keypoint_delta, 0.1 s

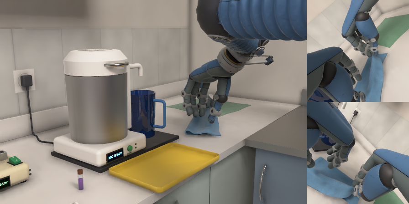R 228 288 1332, -11 99 5, -98 -11 17, 0, tips 27 65 198, 37 89 200, 7 85 200, -22 81 194. L 185 296 1187, -16 99 6, 51 14 -85, 38, tips 26 -42 198, 37 -107 200, 7 -107 200, -22 -107 193. Camera 371, 0 21 98, 100 1 0

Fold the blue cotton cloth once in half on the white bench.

R500500500t502526490i499484494m501492496r500500500 L513504501496499489507501505t500500500i500500500m500500500r500500500
